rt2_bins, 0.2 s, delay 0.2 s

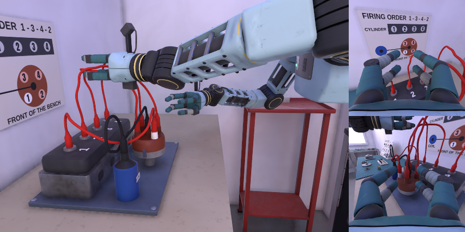R 497 46 180, 47 88 0, 88 -47 0, 39, tips 18 -28 131, 19 27 131, -19 28 131, -19 -27 131. L 636 264 327, 97 -26 1, -26 -97 -1, 25, tips 19 21 131, 19 -21 131, -19 -21 131, -19 21 131. Base. Camera 291 786 366, 26 -92 -28, -96 -26 -2

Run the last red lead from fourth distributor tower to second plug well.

0 120 113 137 128 128 128 106 128 126 128 128 130 128 128 131 128 128 126 128 128 128 128 128 128 128 196 128 128 128 128 128 128 128 128 128 128 128 128 128 128 128
